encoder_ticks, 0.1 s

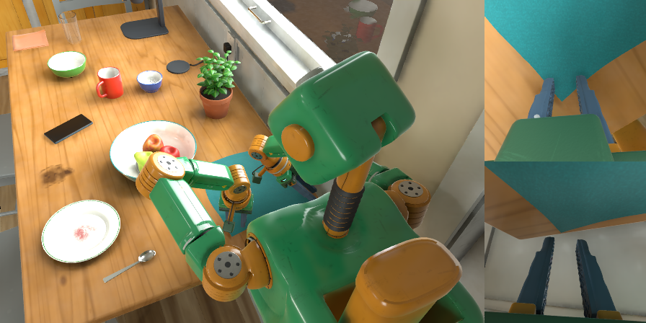R joints 83 -3 -134 39 -74 100 -20, 360 -205 34, -36 -61 -71, 86 -51 0, 25. L joints 102 16 -125 108 -101 51 -115, 356 35 31, 18 -10 -98, -50 -86 -1, 25. Torso joints 727. Camera -220 303 916, 63 -30 -72, -41 -91 3
2993,2014,521,2495,1201,3186,1816,25,3203,2232,626,3275,893,2632,741,25,727

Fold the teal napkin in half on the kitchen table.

2945,1983,514,2410,1189,3179,1783,25,3176,2224,614,3259,862,2618,753,25,727
